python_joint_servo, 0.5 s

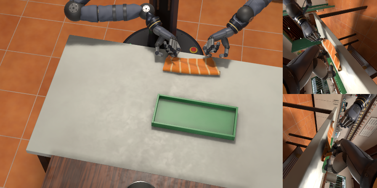R joints 62 28 -93 126 -6 -61 10, 471 51 33, 87 0 -50, 5 99 9, 16, tips 17 25 107, 17 70 108, 6 43 74, -10 41 65, -21 39 59. L joints 35 91 -61 131 76 -8 -78, 458 259 42, 86 -3 -51, 9 99 8, 17, tips 17 -25 106, 17 -69 108, 6 -44 74, -10 -41 65, -22 -40 58. Torso joints 629. Base. Camera 1687 90 1616, -54 -7 -84, -11 99 -1
right.servo_j([1.076, 0.496, -1.629, 2.207, -0.105, -1.070, 0.176])
right.gripper.move(0.016)
right.move_thumb(0.017, 0.025, 0.107)
right.move_index(0.017, 0.070, 0.108)
right.move_middle(0.006, 0.043, 0.074)
right.move_ring(-0.010, 0.041, 0.065)
right.move_little(-0.021, 0.039, 0.059)
left.servo_j([0.604, 1.580, -1.062, 2.292, 1.325, -0.133, -1.360])
left.gripper.move(0.017)
left.move_thumb(0.017, -0.025, 0.106)
left.move_index(0.017, -0.069, 0.108)
left.move_middle(0.006, -0.044, 0.074)
left.move_ring(-0.010, -0.041, 0.065)
left.move_little(-0.022, -0.040, 0.058)
torso.move(0.629)
base.move(0.000, 0.000, 0.000)

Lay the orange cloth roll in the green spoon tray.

right.servo_j([1.152, 0.529, -1.571, 2.231, 0.151, -1.046, 0.175])
right.gripper.move(0.029)
right.move_thumb(0.015, 0.016, 0.108)
right.move_index(0.016, 0.077, 0.108)
right.move_middle(0.006, 0.044, 0.074)
right.move_ring(-0.010, 0.040, 0.066)
right.move_little(-0.021, 0.039, 0.058)
left.servo_j([0.670, 1.576, -0.983, 2.269, 1.618, -0.360, -1.474])
left.gripper.move(0.029)
left.move_thumb(0.015, -0.017, 0.107)
left.move_index(0.016, -0.077, 0.108)
left.move_ring(-0.010, -0.040, 0.066)
left.move_little(-0.021, -0.039, 0.060)
